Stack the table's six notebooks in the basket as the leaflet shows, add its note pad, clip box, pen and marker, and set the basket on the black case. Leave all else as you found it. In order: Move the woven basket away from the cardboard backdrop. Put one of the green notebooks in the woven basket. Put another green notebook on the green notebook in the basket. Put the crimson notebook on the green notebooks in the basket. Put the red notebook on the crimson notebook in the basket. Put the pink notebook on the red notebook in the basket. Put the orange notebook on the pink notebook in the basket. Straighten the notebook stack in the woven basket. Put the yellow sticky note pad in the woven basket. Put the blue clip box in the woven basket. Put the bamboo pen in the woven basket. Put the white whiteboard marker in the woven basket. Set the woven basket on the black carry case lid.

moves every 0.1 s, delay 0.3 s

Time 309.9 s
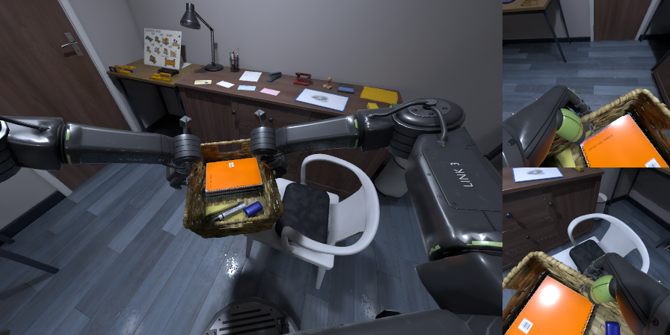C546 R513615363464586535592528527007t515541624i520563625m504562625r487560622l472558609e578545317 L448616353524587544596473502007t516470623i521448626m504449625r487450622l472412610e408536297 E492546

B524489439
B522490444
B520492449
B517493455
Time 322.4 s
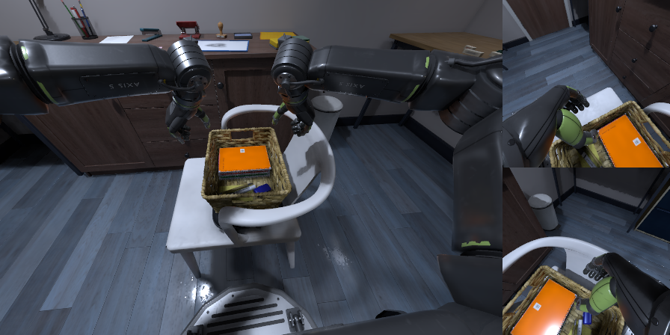C546 R525569366465586537593528523050t515514625i521580625m504580625r488580621l473582609e585525309 L459569360526586543596473497050t515486624i521421625m504421625r488420621l473415610e414516290 E492546

R500494495 L500494496
hold
hold
hold
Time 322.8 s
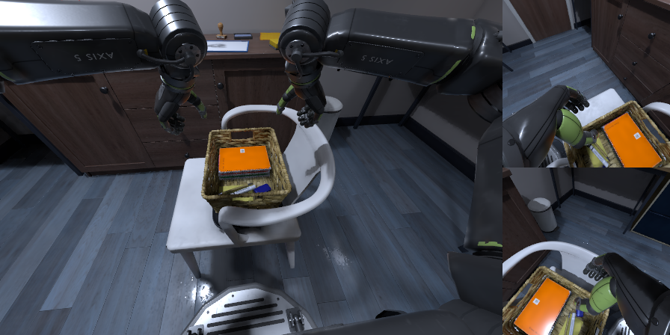C546 R526561360465586537593528523050t515514625i521580625m504580625r488580621l473582609e587520307 L460561354526587543596473497050t515485624i521421625m504421625r488420621l472418609e413511287 E492546

hold
hold
hold
hold
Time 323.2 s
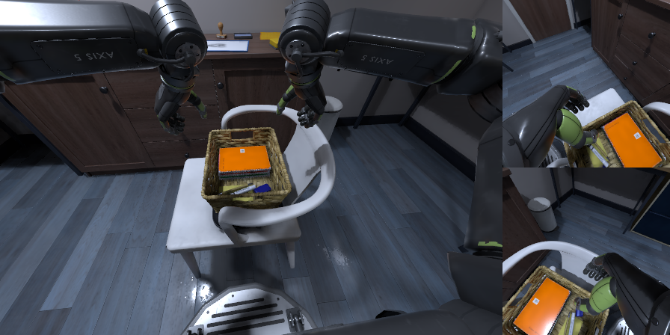C546 R526561360465586537593528523050t515514625i521580625m504580625r488580621l473582609e587520307 L460561354526587543596473497050t515485624i521421625m504421625r488420621l472418609e413511287 E492546

hold
hold
hold
hold
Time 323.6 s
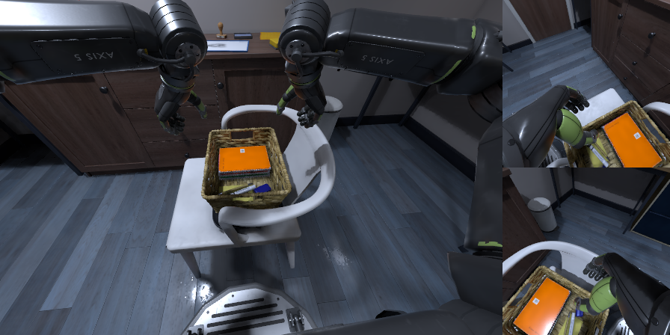C546 R526561360465586537593528523050t515514625i521580625m504580625r488580621l473582609e587520307 L460561354526587543596473497050t515485624i521421625m504421625r488420621l472418609e413511287 E492546

done
